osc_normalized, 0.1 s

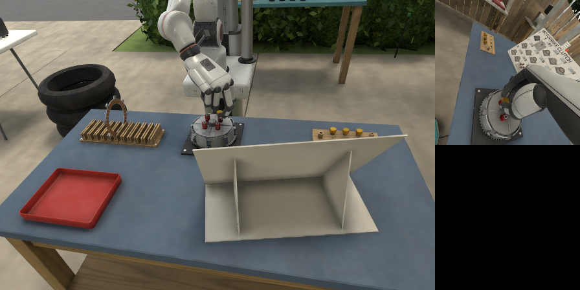R 504 127 106, 0 0 -100, 51 86 0, 11, tips 22 51 176, 33 84 177, 9 83 177, -14 61 79, -31 60 72. Base. Camera 1304 316 636, -75 -19 -64, -19 98 -7

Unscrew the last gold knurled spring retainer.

[0.004, 0.001, 0.001, 0.001, -0.002, 0.297, 1.00, 0.000, 0.000, 0.000, 0.000, 0.000, 0.000, 0.000, 0.000, 0.000, 0.000, 0.000, 0.000, 0.000, 0.000, 0.000, 0.000, 0.000, 0.000]
